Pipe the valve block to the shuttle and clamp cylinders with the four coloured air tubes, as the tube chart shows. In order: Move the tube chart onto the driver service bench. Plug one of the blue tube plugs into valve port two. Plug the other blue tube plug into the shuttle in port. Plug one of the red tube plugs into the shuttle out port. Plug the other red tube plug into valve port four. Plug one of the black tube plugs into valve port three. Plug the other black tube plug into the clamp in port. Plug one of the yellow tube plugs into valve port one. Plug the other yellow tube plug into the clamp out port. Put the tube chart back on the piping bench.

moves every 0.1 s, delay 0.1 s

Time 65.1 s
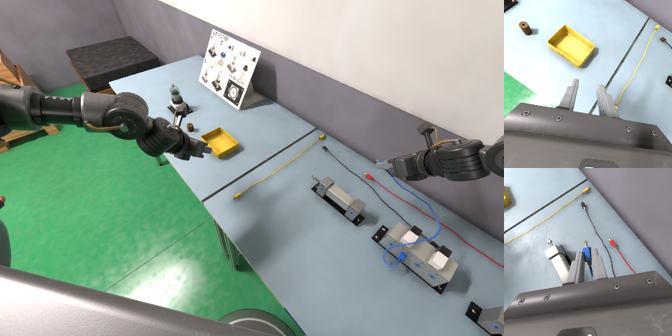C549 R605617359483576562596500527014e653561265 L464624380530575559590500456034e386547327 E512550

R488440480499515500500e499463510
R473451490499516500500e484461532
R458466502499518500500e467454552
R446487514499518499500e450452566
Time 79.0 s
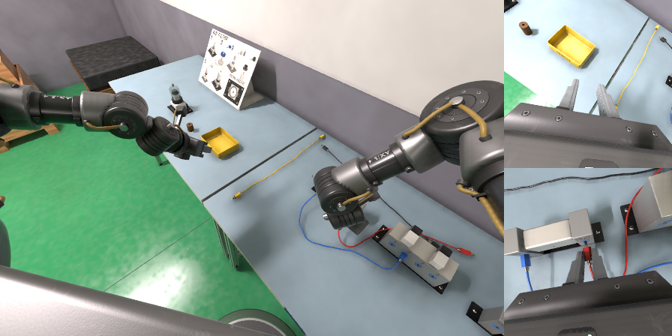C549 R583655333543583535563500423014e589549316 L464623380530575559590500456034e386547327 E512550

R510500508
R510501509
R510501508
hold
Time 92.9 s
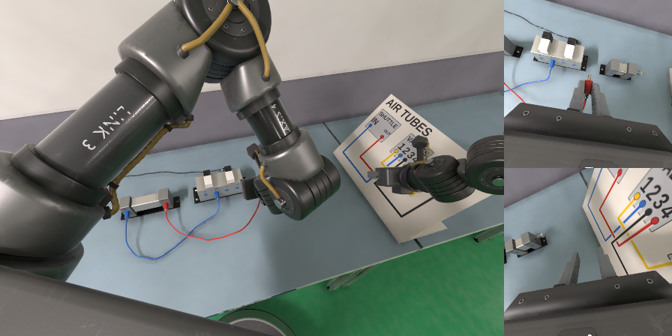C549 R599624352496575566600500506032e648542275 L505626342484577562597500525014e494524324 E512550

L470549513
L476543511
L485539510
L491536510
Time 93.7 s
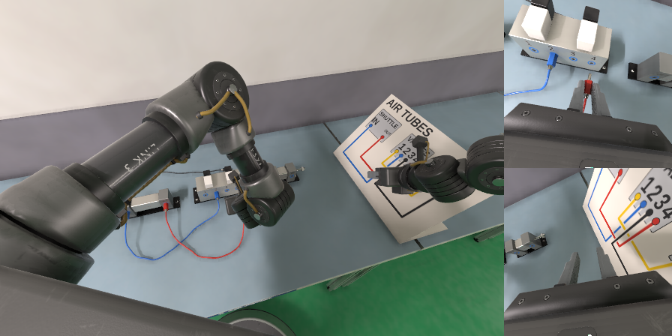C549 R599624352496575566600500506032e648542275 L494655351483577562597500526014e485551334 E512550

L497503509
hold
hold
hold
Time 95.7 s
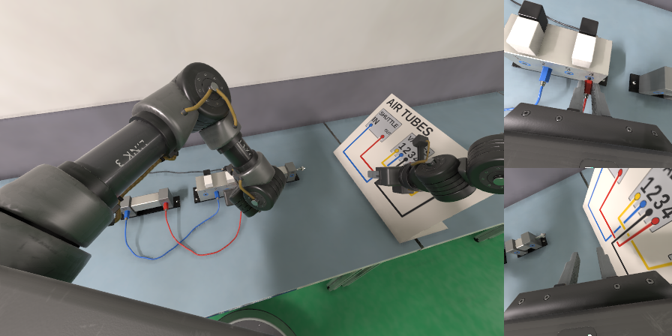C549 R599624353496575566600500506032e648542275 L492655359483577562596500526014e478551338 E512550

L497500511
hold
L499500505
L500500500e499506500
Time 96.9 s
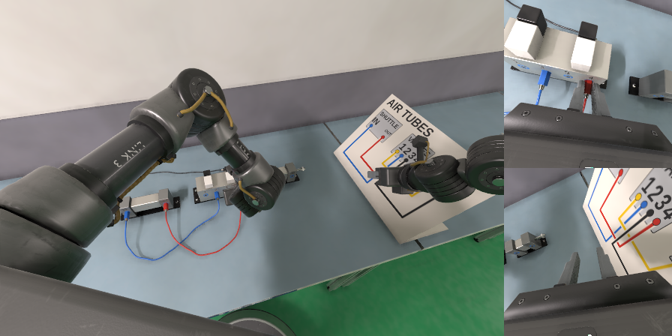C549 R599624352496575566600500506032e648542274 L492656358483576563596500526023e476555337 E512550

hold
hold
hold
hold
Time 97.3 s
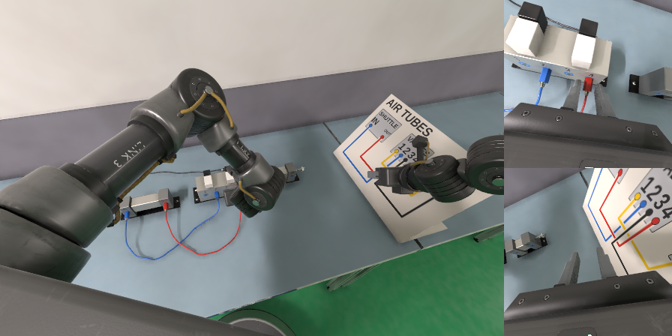C549 R599624352496575566600500506032e648542275 L492656358483576562596500526026e476555338 E512550

hold
L501487497
L501475495500501500500
L502464498500503500500
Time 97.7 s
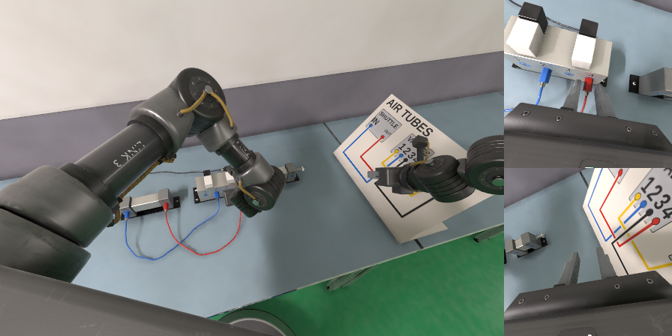C549 R599624352496575566600500506032e648542275 L492653358483576562596500526026e476551338 E512550

L501462504500507500503e492459501
L500466519499516500500e472457506
L499474532498525501500e442468513
L498481541497529501500
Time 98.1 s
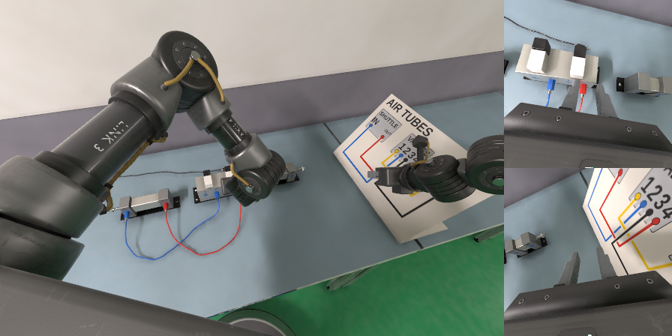C549 R599624353496575566600500506032e648542275 L493639362492577564599501511029e465536341 E512550

L496483545498530501500
L496485544498532501500
L496488540498534500503e417504498
L495491535499535500500e419519494
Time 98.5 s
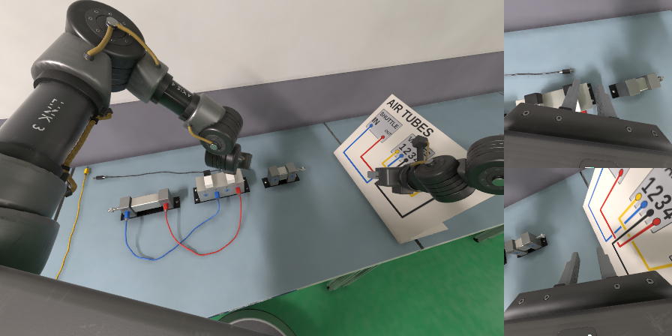C549 R599624352496575566600500506032e649542274 L492633378516579559595503470029e433532342 E512550

L492496530499535500500e428530491
L487503524499535500500e440536489
L485509518498535500504e459527490
L482515511498534500500
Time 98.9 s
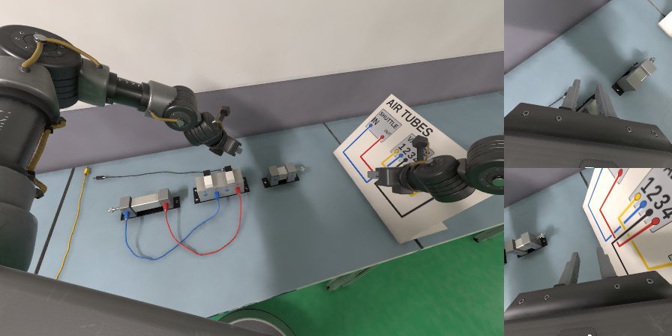C549 R599624352496575566600500506032e649542275 L489632389540581544571503430029e410543339 E512550

L482518506498534500500
L480522501498533501500e494518499
L481522500499533501500e501522502
L483527500499527501500
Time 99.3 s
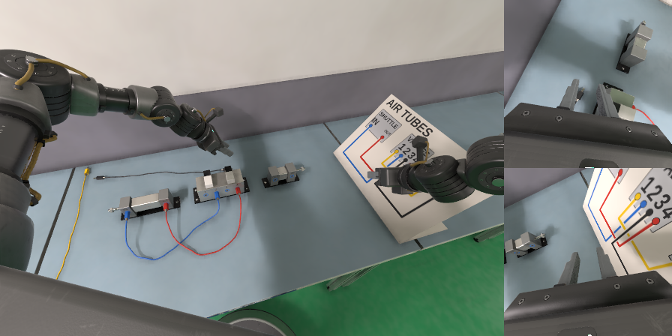C549 R599624352496575566600500506032e648542275 L481640391553582519532501405033e407550338 E512550

L488532500499519500500
L493532499499510500500
L497526499500504500500
L499515499
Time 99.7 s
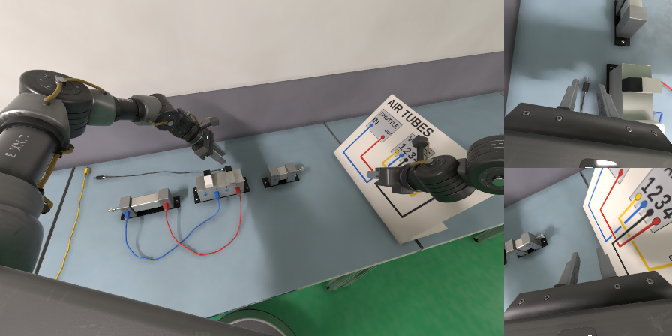C549 R599624352496575566600500506032e648542275 L477652391556582505509500400033e412558339 E512550

hold
hold
hold
hold
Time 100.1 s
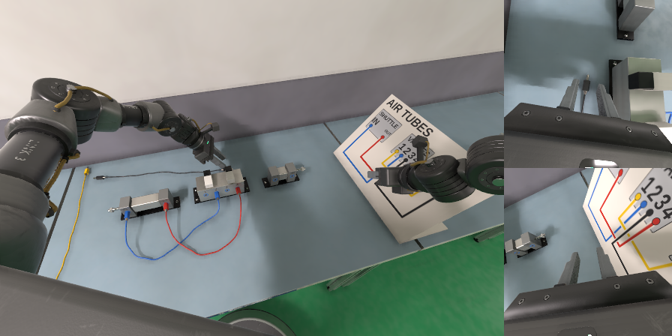C549 R599624352496575566600500506032e648542275 L477654391556582505509500400033e413560340 E512550

hold
L502508500500499501496
L504515500499498501494
L504519500
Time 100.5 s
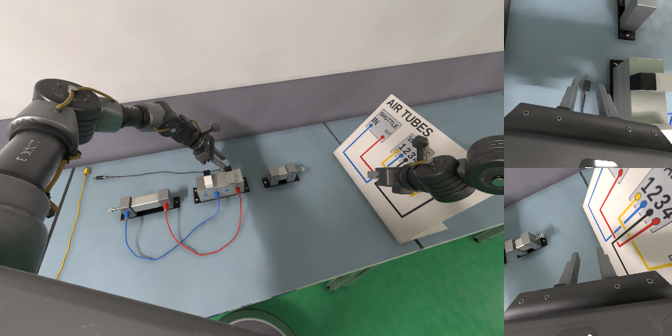C549 R599624352496575566600500506032e648542275 L478657391555583505510500401027e414562340 E512550

L503517500500499500500
L501516500
L500513500500499500495
L500509500
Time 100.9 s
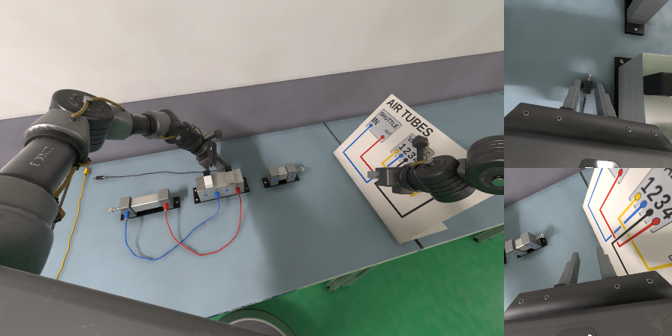C549 R599624352496575566600500506032e648542275 L478663391555583506511499401022e417567340 E512550

L500506500
hold
hold
hold
L500500500500500500478
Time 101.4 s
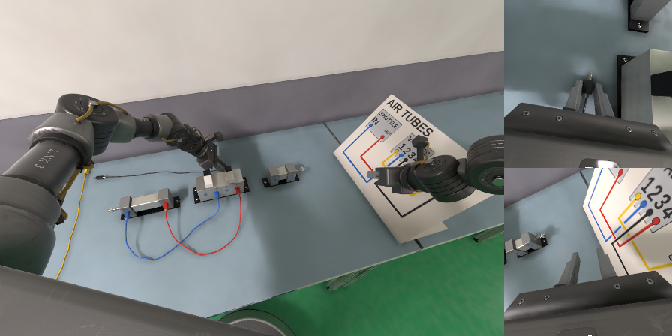C549 R599624352496575566600500506032e648542275 L478665392555583506512499401022e417568340 E512550

hold
hold
hold
hold
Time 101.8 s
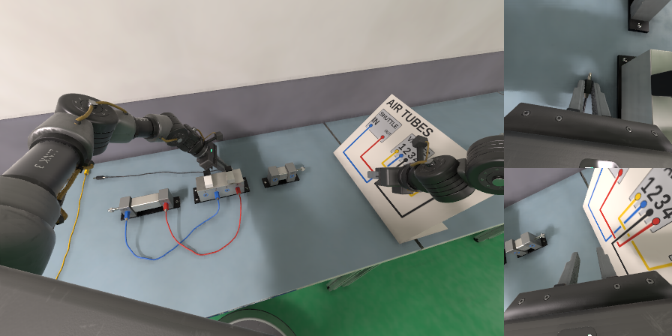C549 R599624352496575566600500506032e648542275 L478665391555583506512499401014e417568340 E512550

hold
L500488499
L500475497500498500500
L501464495501494500500
L503461489500489500500
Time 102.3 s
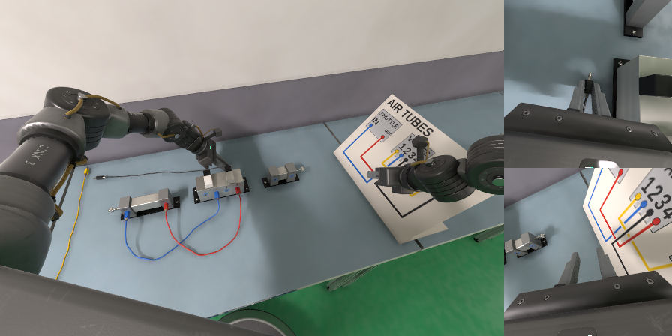C549 R599624352496575566600500506032e648542274 L478657390555583508515500401014e413561339 E512550

L506455482500481500500
L507454475499473500500
L507458471500468500500
L507469468500467500500e487482494
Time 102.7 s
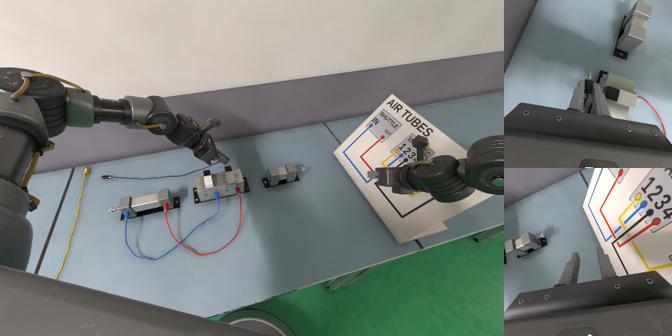C549 R599624352496575566600500506032e649542275 L481640382549583526547500412014e400551335 E512550

L507482468500467500500e502488502
L507493468499466500500e517492508
L506499467499465500500e533493515
L506501467500466501500e549497519
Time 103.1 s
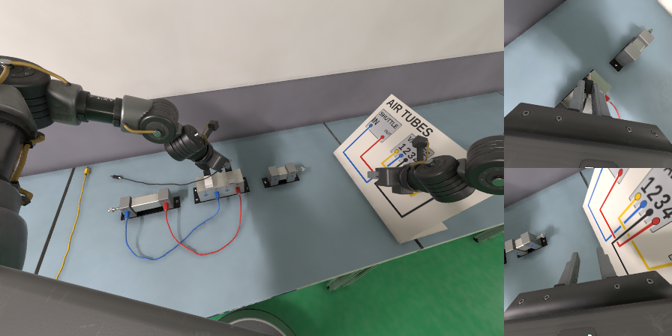C549 R599624352496575566600500506032e649542275 L483635369533583545582499442014e405547337 E512550

L506502469500468501500e563495520
L506504470500470501500e578493519
L504506471500470501500e591488514
L504509471500470501500e602486506
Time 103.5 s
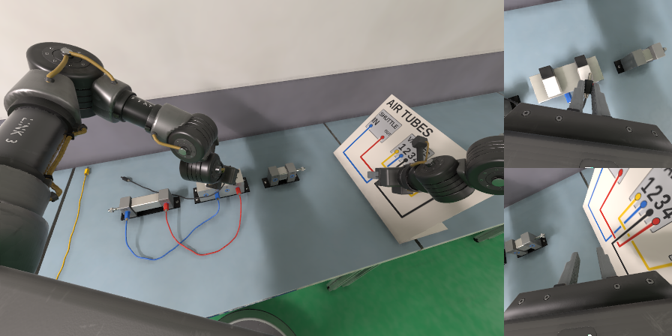C549 R599624352496575566600500506032e648542275 L485636356512583554598499480014e431544344 E512550

L504514471500470501500e607483495
L503518473500471502500e600490486
L501523478500475502500e582500482
L499529489500483502500e548514488
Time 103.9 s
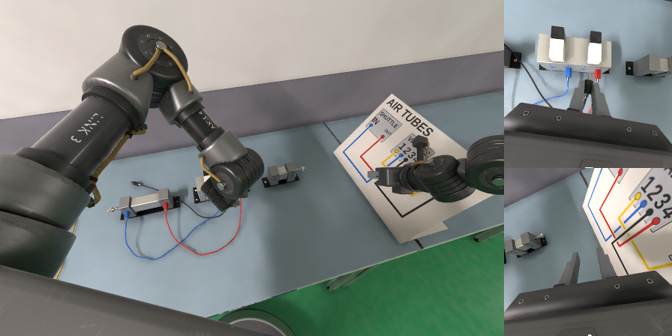C549 R599624352496575566600500506032e648542275 L486642346491583555598499518014e468540340 E512550

L497534500500491501500e520523495
L496531507
L496523511
L496514512e485513506
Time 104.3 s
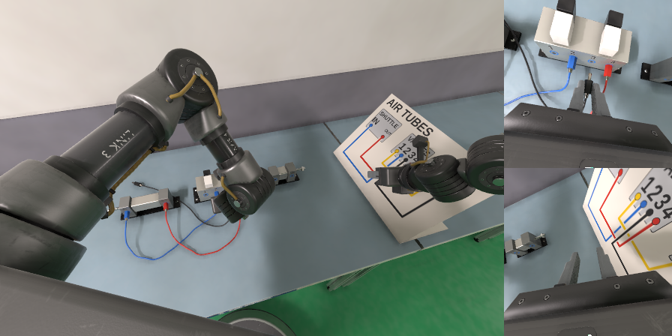C549 R599624352496575566600500506032e649542274 L485654347486583554597500526014e472549339 E512550

L497507511e483509506
L498502506
hold
hold
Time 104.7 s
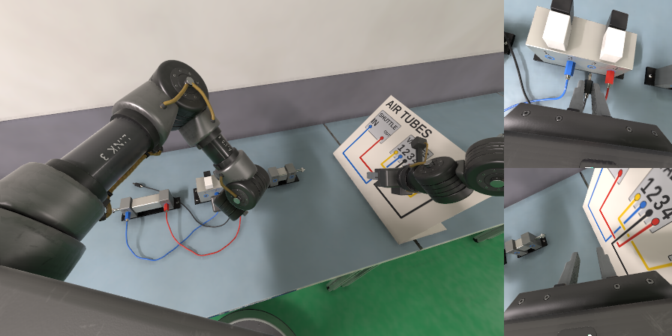C549 R599626352496575566600500506032e648543275 L484657350486583554597500526014e468553341 E512550

hold
hold
hold
hold
L499500504
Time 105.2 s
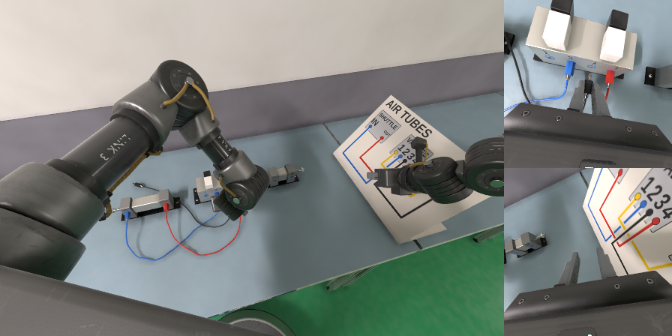C549 R599625352496575566600500506032e648543275 L484657350486583554597500525014e468552341 E512550

L499500508499499500500
L498500509
L498499507
L498500506
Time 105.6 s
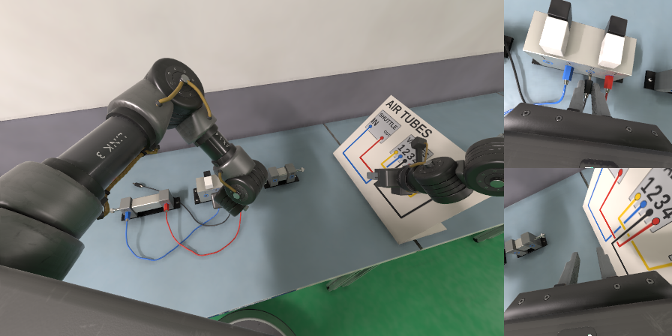C549 R599625352496575566600500506032e648543275 L484657353485583553596500526014e465552341 E512550

L498500507
L498500508501500499500
L497500510
L497500512
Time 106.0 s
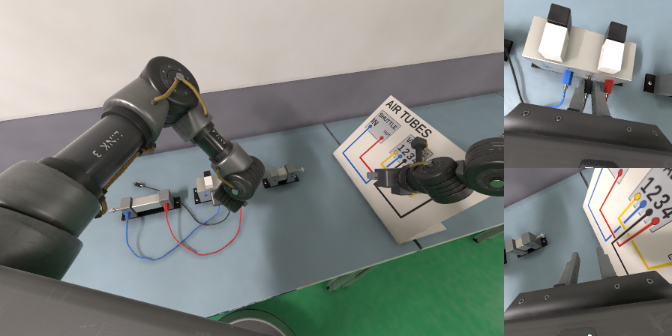C549 R599625353496575566600500506032e648543275 L483657356486583553596500526014e462551343 E512550

L497500512e489503503
L497500512e489505503
hold
L499500504
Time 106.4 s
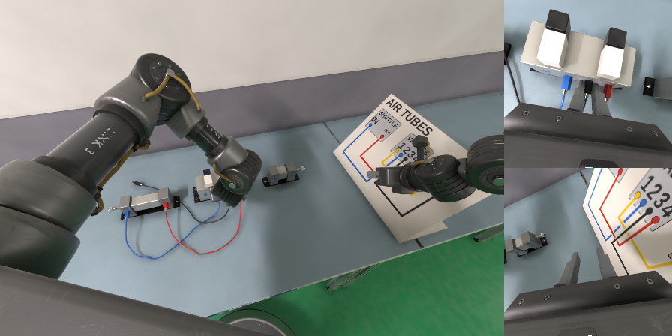C549 R599624353496575566600500506032e648542275 L483656357486584552596500526014e459551343 E512550

L500500501e500506500
L501500498
L502500496
L502500495
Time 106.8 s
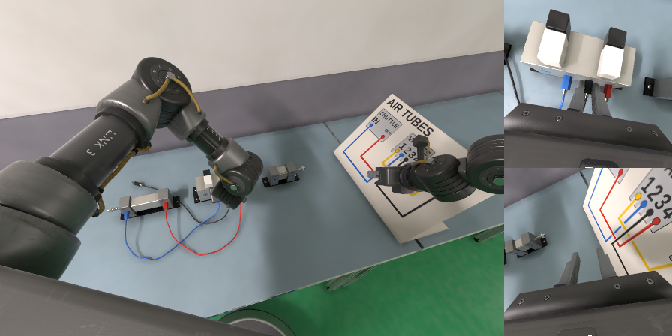C550 R599624352496575566600500506032e648542274 L483656356485583554596500527014e460552342 E512550

hold
hold
L501500496499500500512
L501500497
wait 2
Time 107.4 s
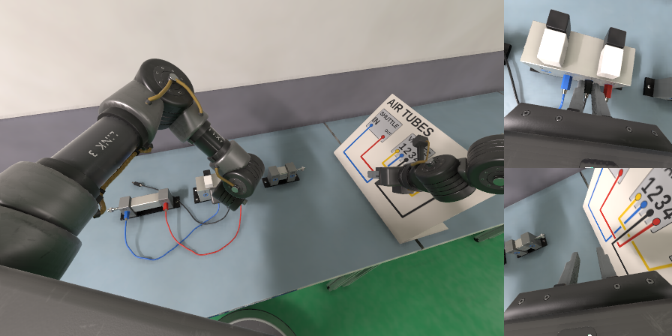C549 R599624352496575566600500506032e648542274 L483656357485583555596500527014e460553342 E512550

hold
hold
hold
hold
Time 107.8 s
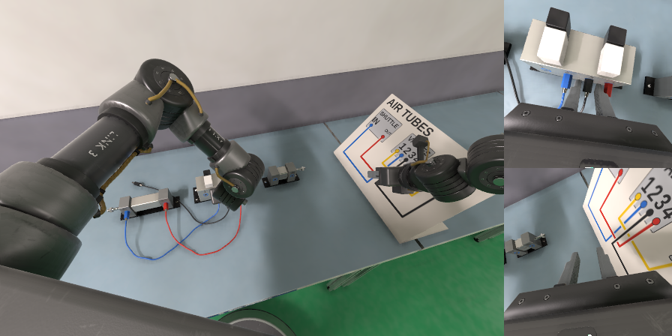C549 R599624352496575566600500506032e648542275 L483656356485583554596500527026e460553343 E512550

hold
L501487498
L501473495
L496462494500498500500e501466499
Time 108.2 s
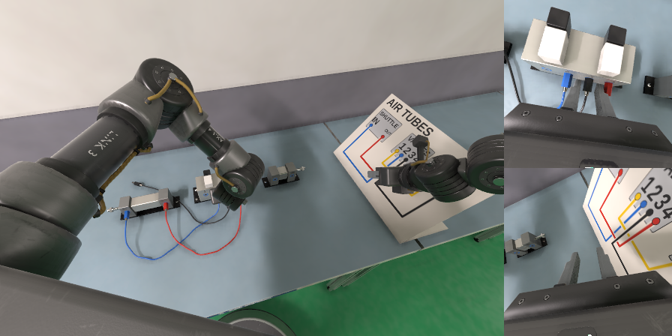C549 R599624352496575566600500506032e648542274 L483652355486583554596499526026e461549342 E512550

L486461495500495500503e503458496
L467466502501489501500e492459497
L450474509501483502500
L436482515501478502500
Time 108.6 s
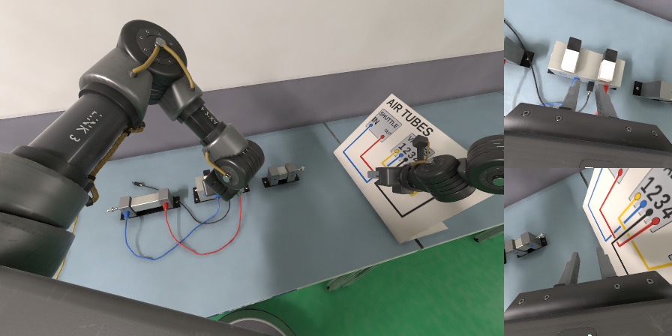C549 R599624352496575566600500506032e648542275 L475638355480582553593500536029e456534342 E512550

L430488517501477502500
L429494516501477502500e452493501
L430497516502476502500e453496499
L431500515502476502503e455499497
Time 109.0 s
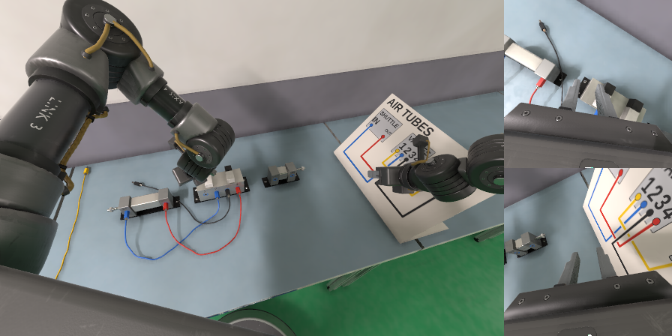C549 R599624352496575566600500506032e649542274 L448634361463581545578501563029e437531342 E512550

L430501515502476502500
L431505515502477502500
L431510515502477502500
L435517514502478502500
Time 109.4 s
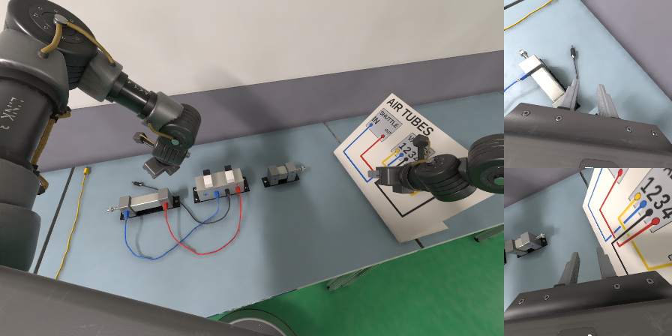C549 R599624352496575566600500506032e648542275 L420635367448579532553501585032e419533340 E512550

L439522513502479502500e468529495
L453529510501484502500e475536496
L468533506501489501500e484539498
L484531503e494531500
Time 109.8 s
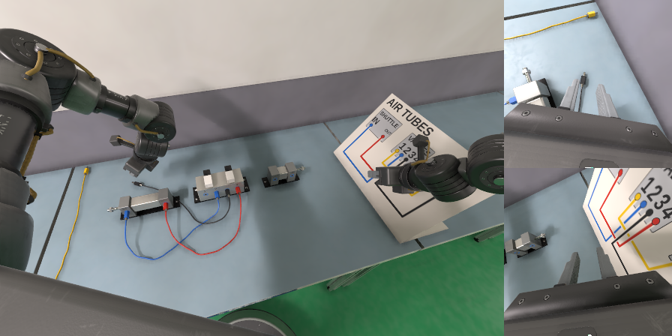C549 R599624352496575566600500506032e649542275 L399645372439577519529500596032e409546339 E512550

L495524501501498500500e500522500
L501513500
L502505500500500500500
L501501500
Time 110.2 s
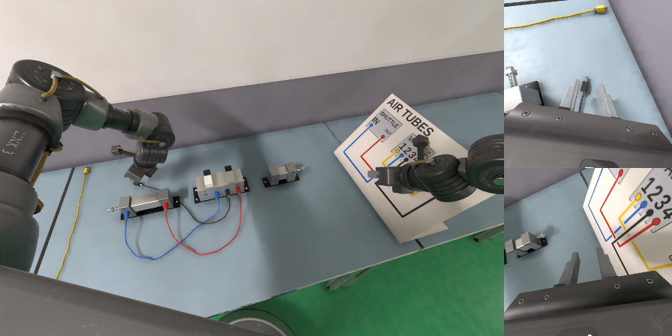C549 R599624352496575566600500506032e648542275 L396653373438577517526500597032e409552339 E512550

hold
hold
L497508500500503500497e496508498
L495515500500505500495e492516496
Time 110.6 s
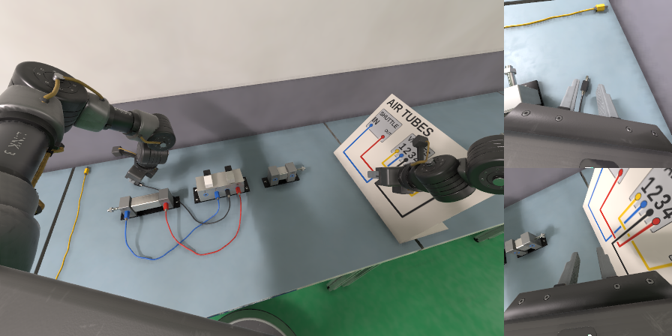C549 R599624352496575566600500506032e648542275 L396654373439577518527500596030e409553339 E512550

L495519499500505501500e488522494
L496518500e489520494
L498516500500502500500
L499514500500501500495
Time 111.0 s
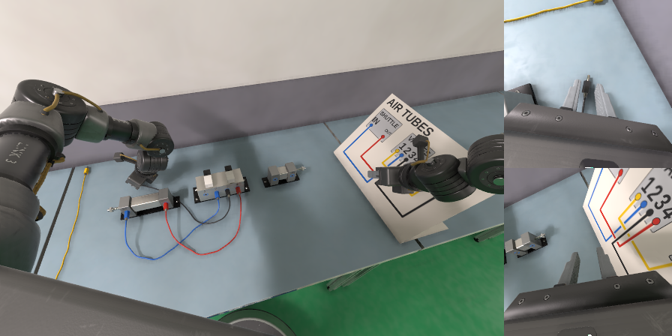C549 R599624352496575566600500506032e649542275 L394662373439577520532500595027e406561337 E512550

L500509500
L500506500
hold
hold
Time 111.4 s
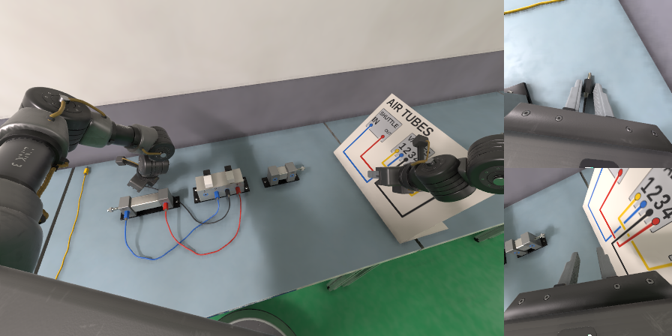C549 R599624352496575566600500506032e648542275 L394664373439577521532500595022e406563337 E512550

L500500500500500500478
hold
L500501499500500500500
hold
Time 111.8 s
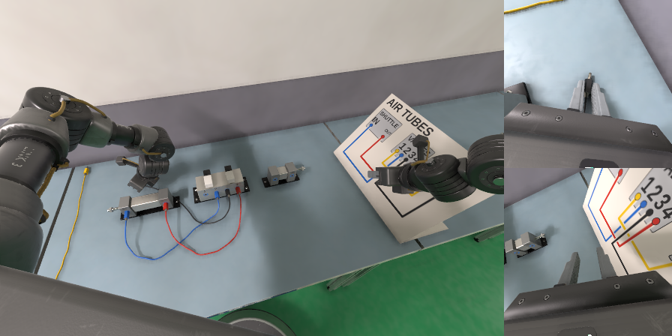C549 R599624352496575566600500506032e648542275 L394664373439576521532500595014e406563337 E512550

hold
hold
hold
L501488499
L503475498499502499500
